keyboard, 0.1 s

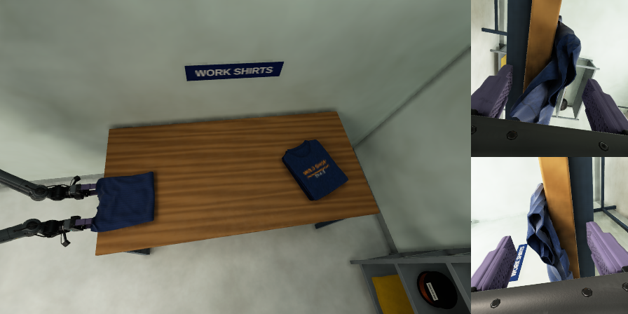R -652 1267 207, 99 0 14, 0 100 0, 87. L -681 1268 394, 99 0 15, 0 -100 0, 86. Base. Camera 1271, 7 89 44, 100 -8 0

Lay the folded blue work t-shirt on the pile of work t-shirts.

R> d1 r2 x10 L> d2 r1 x10
